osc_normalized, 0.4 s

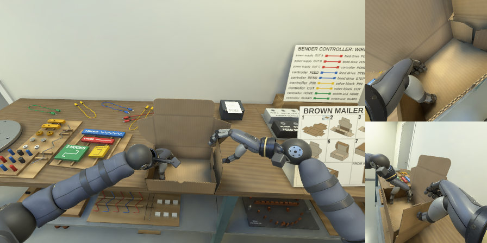R 525 -127 1029, 10 66 -75, 69 49 53, 56, tips 15 11 125, 21 82 126, 4 82 125, -12 82 122, -26 85 109. L 543 55 898, -2 -11 -99, -96 28 -1, 77, tips 15 -1 124, 21 -92 125, 4 -94 125, -12 -93 122, -27 -94 107. Base. Camera 134 -1 1456, 80 -1 -61, -1 -100 0

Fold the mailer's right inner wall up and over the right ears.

[0.105, 0.202, -0.051, 0.103, 0.107, -0.390, -0.07, -0.005, 0.011, -0.002, 0.000, -0.007, 0.000, 0.000, -0.007, 0.005, 0.001, 0.020, 0.001, 0.000, 0.000, 0.000, 0.000, 0.000, 0.000, 0.000, 0.000, 0.000, -0.56, 0.000, 0.000, 0.000, 0.000, 0.000, 0.000, 0.000, 0.006, 0.001, 0.000, 0.000, 0.000, 0.000, 0.000, 0.000, 0.000, 0.000, 0.000]
